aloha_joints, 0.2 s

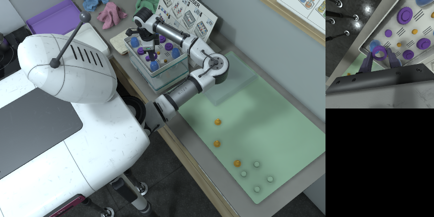R joints 6 96 -81 114 99 -96 143, 519 344 232, 0 0 -100, 56 83 0, 41. Torso joints 663. Base. Camera 175 -487 1261, 19 47 -86, 83 -55 -12
[0.110, 1.668, -1.414, 1.990, 1.725, -1.678, 2.494, 0.37, 0.663, 0.000, 0.000, 0.000]

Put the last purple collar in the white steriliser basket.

[0.004, 1.653, -1.445, 1.906, 1.687, -1.661, 2.510, 0.28, 0.663, 0.000, 0.000, 0.000]
